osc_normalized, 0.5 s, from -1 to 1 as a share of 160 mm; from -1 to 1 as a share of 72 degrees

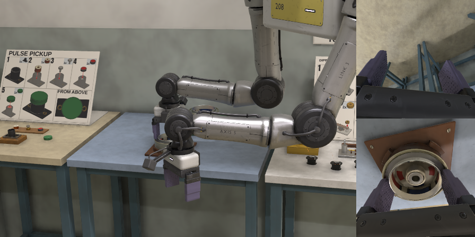R 237 -452 55, 0 0 -100, -70 71 0, 88. L 448 0 81, 0 0 -100, 0 -100 0, 94. Camera 1120 1227 710, -46 -84 -30, -87 49 -3

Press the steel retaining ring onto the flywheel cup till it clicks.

[-0.002, -0.002, 0.120, 0.001, 0.000, 0.003, -1.00, 0.000, 0.000, 0.000, 0.000, 0.000, 0.000, -1.00]
